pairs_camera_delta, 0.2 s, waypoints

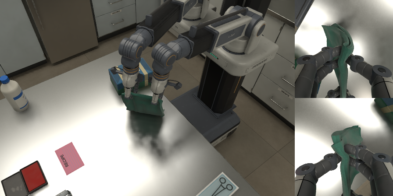R -67 -11 1032, -5 64 77, 30 -73 62, 0, tips 0 -7 143, 12 8 145, -12 8 144. L 36 11 1012, -8 63 77, -30 73 -62, 0, tips 0 7 143, 12 -7 145, -12 -8 145. Camera 1810, 0 -64 -77

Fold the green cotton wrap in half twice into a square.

R: position x=-9 y=+33 z=+0 rotation rx=-1.9 ry=-0.4 rz=+0.3 thumb thumb_x=+0 thumb_y=+7 thumb_z=-3 index index_x=+0 index_y=-5 index_z=-2 middle middle_x=+0 middle_y=-6 middle_z=-2 | L: position x=-6 y=+37 z=+1 rotation rx=-1.9 ry=-0.4 rz=+0.3 thumb thumb_x=+0 thumb_y=-8 thumb_z=-3 index index_x=+0 index_y=+6 index_z=-2 middle middle_x=+0 middle_y=+6 middle_z=-3
